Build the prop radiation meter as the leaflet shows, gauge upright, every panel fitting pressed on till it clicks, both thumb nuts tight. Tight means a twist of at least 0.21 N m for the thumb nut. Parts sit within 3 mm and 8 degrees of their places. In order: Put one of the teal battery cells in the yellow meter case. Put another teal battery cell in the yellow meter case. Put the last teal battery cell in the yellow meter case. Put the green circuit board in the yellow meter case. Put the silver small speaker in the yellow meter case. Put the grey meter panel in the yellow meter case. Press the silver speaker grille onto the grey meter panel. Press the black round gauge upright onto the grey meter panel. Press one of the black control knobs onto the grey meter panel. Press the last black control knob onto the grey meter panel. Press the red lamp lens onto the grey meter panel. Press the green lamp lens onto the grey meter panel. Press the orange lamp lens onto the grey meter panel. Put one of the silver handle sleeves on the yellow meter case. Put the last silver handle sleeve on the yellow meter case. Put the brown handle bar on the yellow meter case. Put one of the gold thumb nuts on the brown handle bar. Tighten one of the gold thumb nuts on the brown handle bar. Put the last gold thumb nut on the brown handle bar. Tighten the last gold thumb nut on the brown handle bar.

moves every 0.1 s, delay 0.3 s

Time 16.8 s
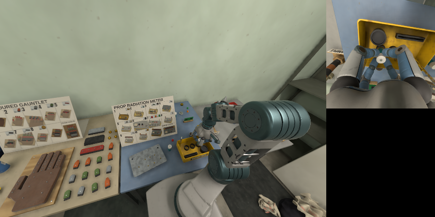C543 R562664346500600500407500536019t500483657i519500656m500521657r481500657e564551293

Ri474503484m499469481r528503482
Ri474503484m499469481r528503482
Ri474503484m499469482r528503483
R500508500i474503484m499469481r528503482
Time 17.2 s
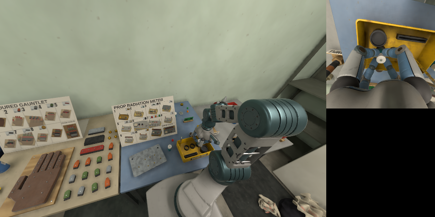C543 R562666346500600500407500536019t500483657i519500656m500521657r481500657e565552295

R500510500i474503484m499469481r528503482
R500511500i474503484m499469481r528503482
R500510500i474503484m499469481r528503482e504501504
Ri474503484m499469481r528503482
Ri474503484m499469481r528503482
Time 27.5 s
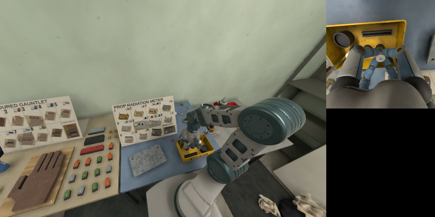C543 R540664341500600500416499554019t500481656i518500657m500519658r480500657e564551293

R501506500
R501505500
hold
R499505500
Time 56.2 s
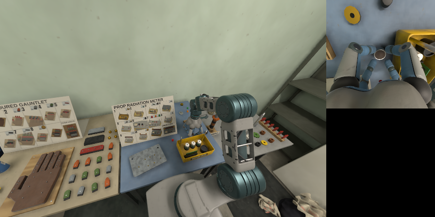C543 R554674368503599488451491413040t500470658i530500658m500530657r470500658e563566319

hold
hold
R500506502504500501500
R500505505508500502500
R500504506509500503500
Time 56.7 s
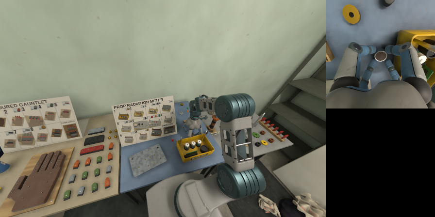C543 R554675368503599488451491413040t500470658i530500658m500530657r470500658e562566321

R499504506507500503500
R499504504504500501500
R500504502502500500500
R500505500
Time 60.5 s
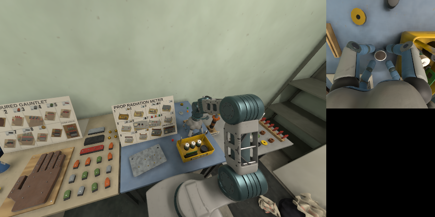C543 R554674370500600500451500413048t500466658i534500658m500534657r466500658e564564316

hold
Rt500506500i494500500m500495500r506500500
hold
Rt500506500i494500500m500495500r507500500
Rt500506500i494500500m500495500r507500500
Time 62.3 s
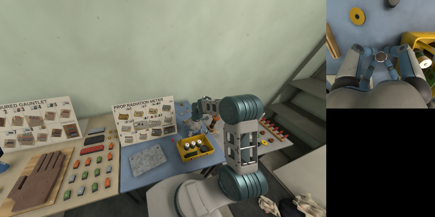C543 R554674370500600500452500413030t500476657i525500658m500526658r476500658e564564315

R489465480i488500495m500489495r512500495
R493473467500501500500t500508497i487500494m500488495r513500494
R501484456499502500500
R511493449499502500500
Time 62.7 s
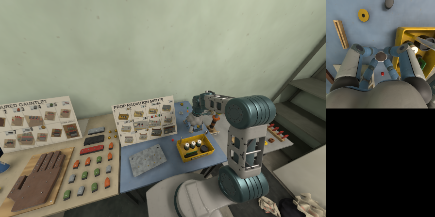C543 R552659368500600501451501413030t500476657i525500658m500525657r476500658e565559307

R519500449499502501500
R526507453
R531512460499501500500
R529519476
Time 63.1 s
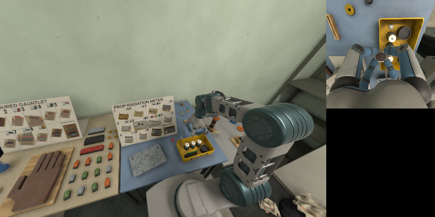C543 R552649352500600501450501414030t500476657i525500658m500525657r476500658e568553288

R524525491
R516525502t500505498i491500496m500492497r509500496
R508521506t500506497i490500495m500491496r511500495
R502514505t500507497i488500495m500489495r512500495
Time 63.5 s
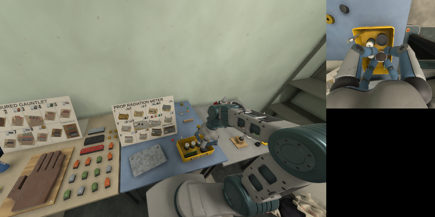C543 R563652336500600501448501414030t500476657i525500658m500525657r476500658e572552273

Ri490500496m500491496r511500496
Rt500505498i491500497m500492497r509500496
hold
R500505500i491500496r510500496
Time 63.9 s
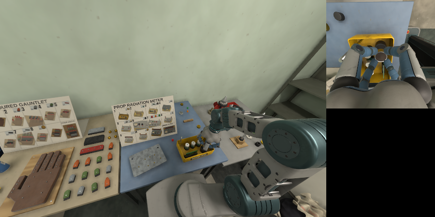C543 R568659337500600500448500414030t500476657i525500657m500525657r476500658e572552278

hold
hold
R501510500
R501516500
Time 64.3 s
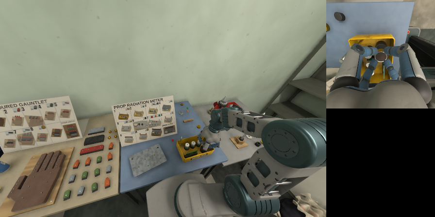C543 R568659337500600500448500414030t500476657i525500658m500526657r476500658e572552278

R501519500
R500518500
R500515500
R500513499
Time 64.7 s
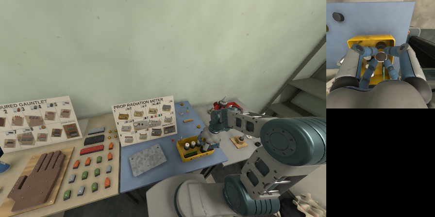C543 R568661337500600500448500414030t500476657i525500657m500526657r476500658e572553280

R500510499
R500507500
hold
hold
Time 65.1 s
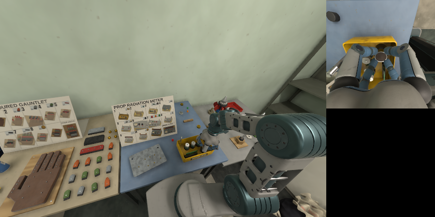C543 R568666337500600500448500414030t500476657i525500657m500526657r476500658e572553283

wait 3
Rt500503499i495500498m500496498r505500498
Rt500500499i500500499m500499500r501500500
R500504500t500498500i502500500m500502500r498500500
R500502499t500496500i504500500m500504500r496500500
R500495499500501500500t500496500i504500500m500505500r495500500
R500486499500504500500t500496500m500503500r495500500
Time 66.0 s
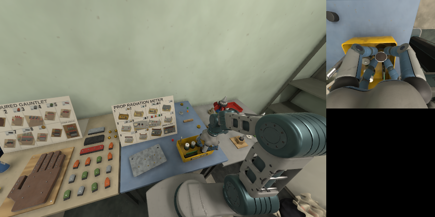C543 R568666337500600500448500414032t500476657i526500657m500526657r475500658e572553284

R500478500500510500500m500501500r497500500
R498472501499516500500
R492466502499521500500
R485462502499524500500r500500499
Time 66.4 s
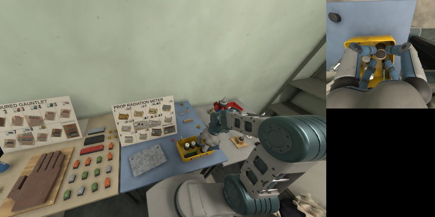C543 R568662337500600501446501416041t500471657i530500657m500531657r470500658e572553280

R478459503500525500500
R474460503500524500500
R476465503499520500500
R480472503499515501500
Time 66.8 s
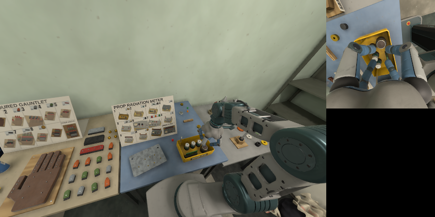C543 R565646337500600501425500434042t500470657i530500657m500531657r469500658e572551272

R485480503499510501500
R489488502499506500500
R493496502
hold
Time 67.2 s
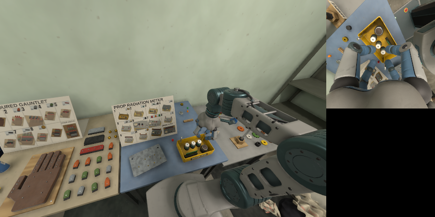C543 R556629338500600501409501459042t500470657i530500657m500531657r469500657e573552269

hold
hold
B496500500
B483500500
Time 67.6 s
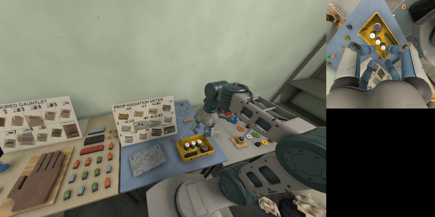C543 R553624339500600500407500464042t500470657i530500657m500531657r469500657e573552270

B468500501
B457500503
B454500504
B459500504
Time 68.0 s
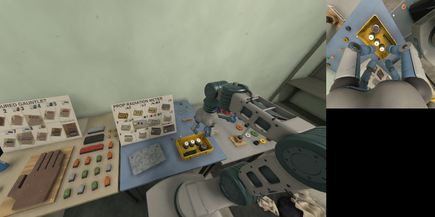C543 R553624339500600500407500464042t500470657i530500657m500531657r469500657e573552271

B472500503
B489500501
B499500493
B502500480
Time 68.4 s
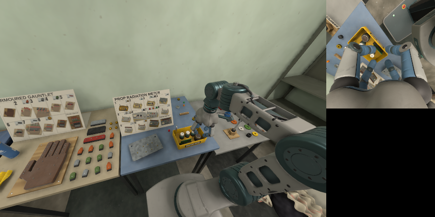C543 R553624339500600500407500464042t500470657i530500657m500531657r469500657e573552272

B503500466
B505500455
R501505501500501500500 B506500446
B506499439
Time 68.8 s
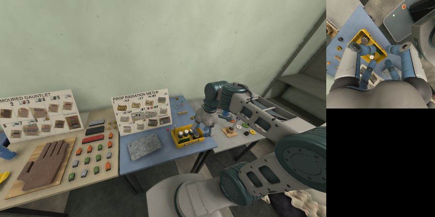C543 R553624339500600500407500464042t500470657i530500657m500531657r469500657e573552271

R501505499 B506499432
B507499428
B508499425
B508499424
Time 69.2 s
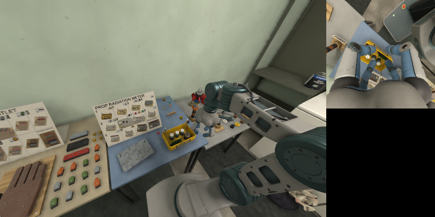C543 R553624339500600500406500465042t500470657i530500657m500531657r469500657e573552271

B508499424
B507499427
B506499432
B506499439
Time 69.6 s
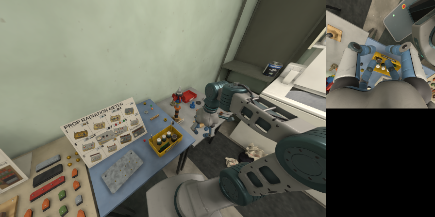C543 R553624339500600500406500465042t500470657i530500657m500531657r469500657e572552270

B506500447
B505500456
B503500467
B502500478
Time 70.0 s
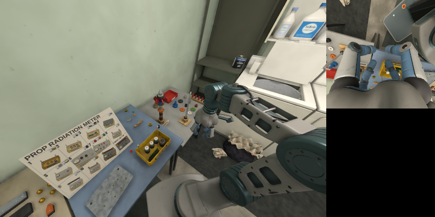C544 R552626337500600500406500465042t500470657i530500657m500531657r469500657e571552268

hold
R493499494 B501500503
B503500516
B505500528
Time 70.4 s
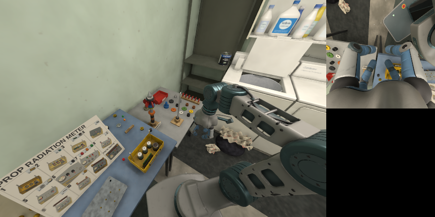C544 R549626334500600500406500465042t500470657i530500657m500531657r469500657e569552262

R497501500500499500500 B507500540
B509500550
R500502502 B511500558
B513501565
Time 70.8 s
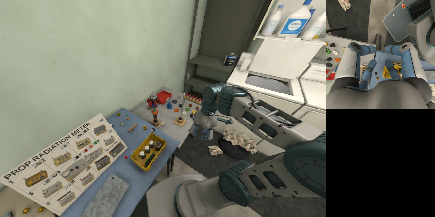C544 R548625334500600501407500465042t500470657i530500657m500531657r469500657e572552262

B514501571
B515501574
B515501574
B514500574
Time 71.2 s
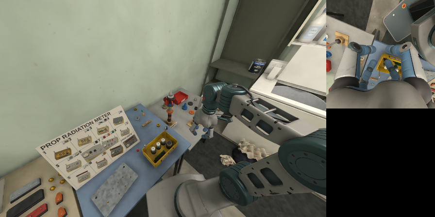C543 R551625337500600501407500464042t500470657i530500657m500531657r469500657e574552266

B514500573
B514501571
B513500565
B511500556
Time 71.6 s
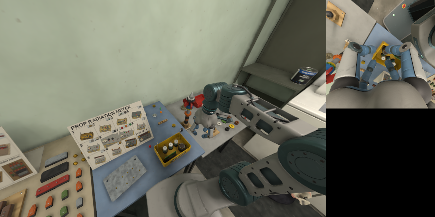C544 R549627335499600500407499464042t500470657i530500657m500531657r469500657e569552261

B509500546
B507500539
B505500526
R509505508 B503500512
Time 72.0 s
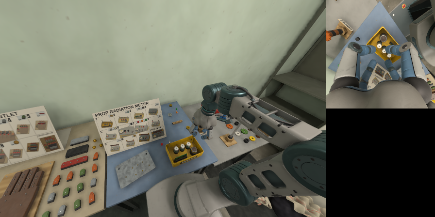C543 R549625335500600501407501464042t500470657i530500657m500531657r469500657e574552265

hold
hold
R501501500
hold
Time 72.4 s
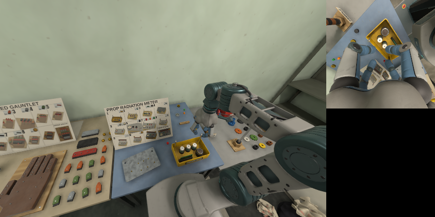C543 R553625339500600500407500464042t500470657i530500657m500531657r469500657e573552270

hold
hold
hold
hold
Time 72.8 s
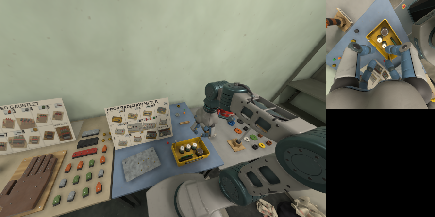C543 R553624339500600500407500464042t500470657i530500657m500531657r469500657e574552270

R492502502500504500500t500492500i508500500m500507500r493500500
R484503505500508500500t500480500i519500500m500519500r481500500
R475506508500511500500t500471500i529500500m500530500r471500500
R468510508500514500500m500524500
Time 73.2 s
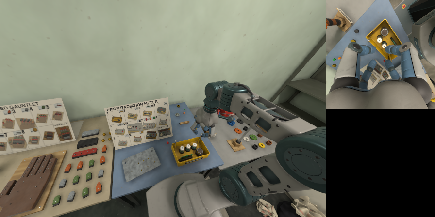C543 R552624339500600500406500465042t500469657i531500657m500531657r469500657e573552270

R460513508500517500500
R454515507500520500500r494500500
R450516504500522500500
R448515501500523501500
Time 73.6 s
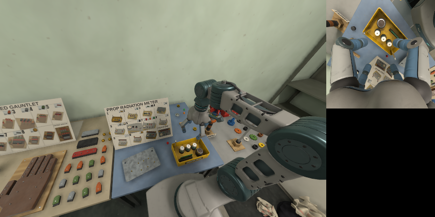C543 R541625342500600501402500482098t500441657i557500658m500558658r443500657e572552276

R448516497500523501500i501500500
R449517495500524501500
R450518490500524501500
R450519486500524501500
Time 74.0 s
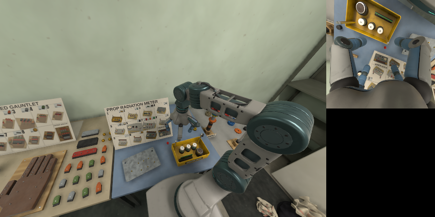C543 R520629343501600500401501515103t500439657i560500657m500561658r439500658e566552288

R452520482500524501500e473505512
R454522479500524501500
R457523474500524501500
R459522472500523501500
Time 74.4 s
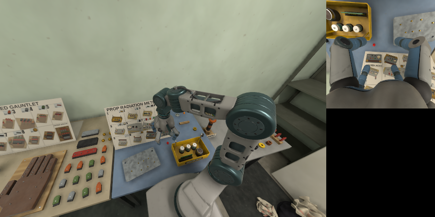C543 R498635339501600500412501548103t500439657i561500657m500561658r439500658e556552297

R462522471500522501500
R464521470500520501500
R470518473500516501500e478502507
R476515477500513501500e482500506
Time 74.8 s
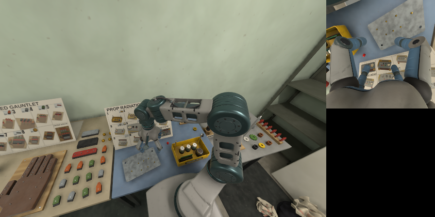C543 R480642328501600500434501575103t500439657i561500657m500561658r439500658e544555301

R483512483499510501500
R488509487499507501500
R494507493
hold
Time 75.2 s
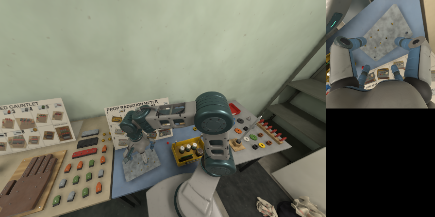C543 R469648317501600501453500588103t500439657i561500657m500561658r439500658e534556303

hold
hold
Rt500498500i504500501m500502500r496500500
Rt500490502i517500501m500510502r485500500
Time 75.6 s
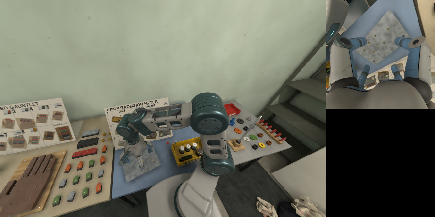C543 R466648315501600500457500590103t500439657i561500657m500561658r439500658e531557303

Rt500480502i541500495m500521502r460500495
Rt500474500i549500487m500526500r450500487
Rt500478498i542500483m500523498r455500482
Ri527500484r472500484
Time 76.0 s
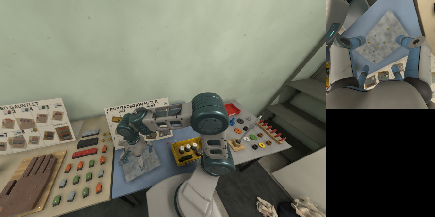C543 R466648315500600500457500590115t500432659i571500659m500567659r430500658e532557303

Ri514500489r486500490
Rr494500495
hold
R500508500t500511500m500489500
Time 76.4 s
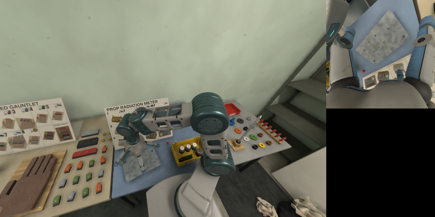C543 R466648315500600500457500590160t500407657i620500642m500592658r380500641e532557303

R500513501t500504502m500494502r501500500
R500520501t500503500m500497500r500500499
R501526500t500503499m500497499r500500499
R501531500t500502499m500498499r499500500e489502504
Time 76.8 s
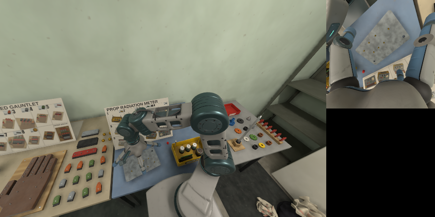C543 R466649315500600500457500590157t500412658i624500639m500588658r376500638e531557304

R500533501t500504499m500497499
R499534501t500502500m500498500
R500532500t500506501i499500501m500492502r504500503
R500528500t500502501i500500499m500497501r501500500
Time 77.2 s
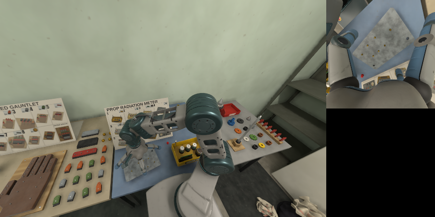C543 R466659315501600500457501590151t500415658i624500639m500585658r376500638e528558305

R500524501t500499500m500500499r499500499
R500520501t500498499i501500499
R500517500m500502499
R500513500
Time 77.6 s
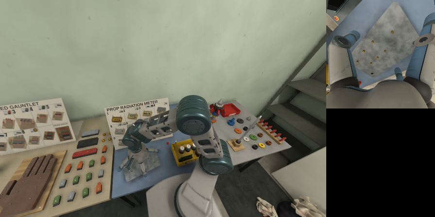C543 R466670315501600500457501590142t500419658i623500639m500580659r378500639e522561306

R500509500
hold
hold
Rt500506500m500495500
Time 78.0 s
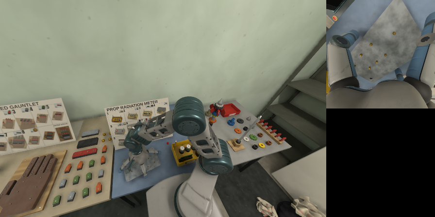C543 R466674315501600500457501590146t500417657i624500638m500583657r376500638e519563306

hold
Rt500505500m500495500
Rt500506500m500495500
Rt500506500m500495500
Rt500506500m500495500
